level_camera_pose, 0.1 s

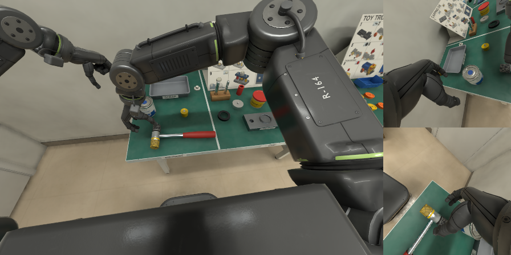R -161 372 250, 38 93 2, -92 38 -4, 64, tips 13 0 105, 20 78 106, 5 76 105, -9 34 55, -18 33 51. L -291 284 381, 0 100 0, -61 0 -79, 38, tips 13 -4 105, 13 -74 106, 5 -36 63, -8 -34 56, -17 -33 50. Base. Camera 486, 0 84 55, 100 0 0
R460593312538593502408538496064t500500500i500500500m500500500r500500500l500500500 L427571345500600500439500421038t500500500i500500500m500500500r500500500l500500500 B500500500

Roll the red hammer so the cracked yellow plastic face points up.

R460600313538593502408538496056t500506500i500496500m500496500 Ll500500499
